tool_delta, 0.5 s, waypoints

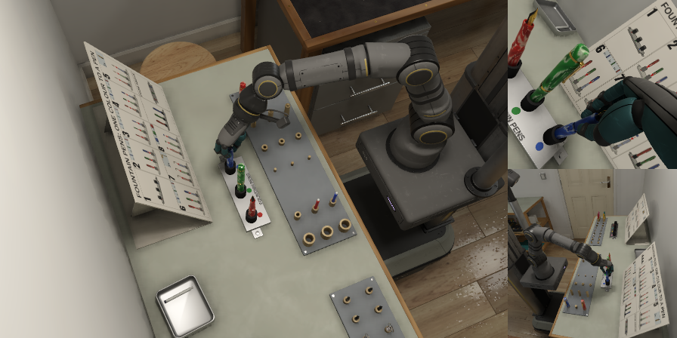R -17 1180 608, 0 100 1, -79 0 -61, 4, tips 12 30 104, 17 49 105, 3 46 105. Base. Camera 2148, 3 90 43, 100 -3 0

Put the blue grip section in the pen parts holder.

R500500476500500500496t501511496i499491496m500496498 B500500500
